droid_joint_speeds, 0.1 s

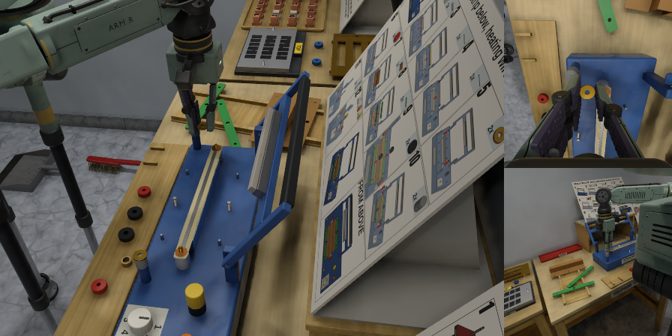R joints 81 108 -71 125 116 -94 -41, 575 -82 138, 0 0 -100, 100 -1 0, 17. Torso joints 600. Base. Camera 793 -822 660, -13 76 -64, 99 14 -4

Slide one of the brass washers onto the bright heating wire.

[-0.06, -0.03, -0.06, -0.15, -0.07, -0.03, -0.11, 0.89, 0.000, 0.000, 0.000, 0.00]
